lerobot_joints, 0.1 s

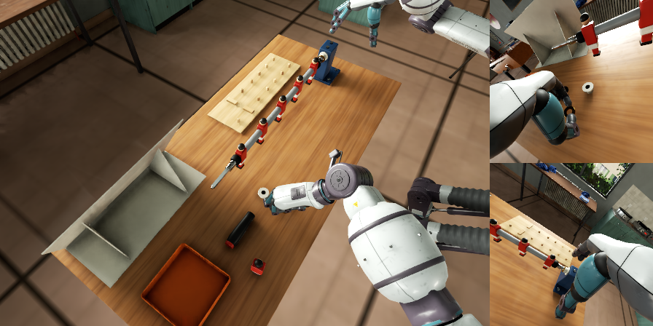R joints 112 33 -48 120 56 -115 63, 689 -76 1064, 0 0 -100, 100 0 0, 119, tips 21 -14 152, 30 130 154, 6 130 155. L joints -23 85 55 130 49 -77 78, 586 507 839, 2 -1 -100, -80 -59 -1, 10, tips 25 -35 133, 27 -77 136, 9 -55 84. Torso joints 289. Camera 502 851 1619, 30 -45 -84, -82 -57 1
{"right_j1.pos": 112.4, "right_j2.pos": 32.7, "right_j3.pos": -47.7, "right_j4.pos": 119.6, "right_j5.pos": 56.3, "right_j6.pos": -115.3, "right_j7.pos": 63.3, "right_grip.pos": 100, "right_thumb_x.pos": 21.3, "right_thumb_y.pos": -13.5, "right_thumb_z.pos": 151.9, "right_index_x.pos": 30.0, "right_index_y.pos": 129.6, "right_index_z.pos": 153.6, "right_middle_x.pos": 5.7, "right_middle_y.pos": 130.2, "right_middle_z.pos": 154.5, "left_j1.pos": -23.4, "left_j2.pos": 85.1, "left_j3.pos": 55.3, "left_j4.pos": 130.3, "left_j5.pos": 49.3, "left_j6.pos": -77.3, "left_j7.pos": 77.8, "left_grip.pos": 9, "left_thumb_x.pos": 24.5, "left_thumb_y.pos": -35.5, "left_thumb_z.pos": 133.3, "left_index_x.pos": 26.7, "left_index_y.pos": -77.3, "left_index_z.pos": 135.6, "left_middle_x.pos": 8.6, "left_middle_y.pos": -55.0, "left_middle_z.pos": 83.9, "t1.pos": 289.2}

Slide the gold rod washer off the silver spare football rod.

{"right_j1.pos": 112.4, "right_j2.pos": 32.7, "right_j3.pos": -47.7, "right_j4.pos": 119.6, "right_j5.pos": 56.3, "right_j6.pos": -115.2, "right_j7.pos": 63.3, "right_grip.pos": 100, "right_thumb_x.pos": 21.2, "right_thumb_y.pos": -13.5, "right_thumb_z.pos": 151.9, "right_index_x.pos": 30.0, "right_index_y.pos": 129.5, "right_index_z.pos": 153.6, "right_middle_x.pos": 5.7, "right_middle_y.pos": 130.2, "right_middle_z.pos": 154.5, "left_j1.pos": -25.0, "left_j2.pos": 85.5, "left_j3.pos": 52.6, "left_j4.pos": 131.3, "left_j5.pos": 44.3, "left_j6.pos": -75.9, "left_j7.pos": 79.8, "left_grip.pos": 0, "left_thumb_x.pos": 24.5, "left_thumb_y.pos": -37.1, "left_thumb_z.pos": 131.8, "left_index_x.pos": 27.2, "left_index_y.pos": -73.6, "left_index_z.pos": 134.2, "left_middle_x.pos": 8.6, "left_middle_y.pos": -55.0, "left_middle_z.pos": 82.9, "t1.pos": 289.2}
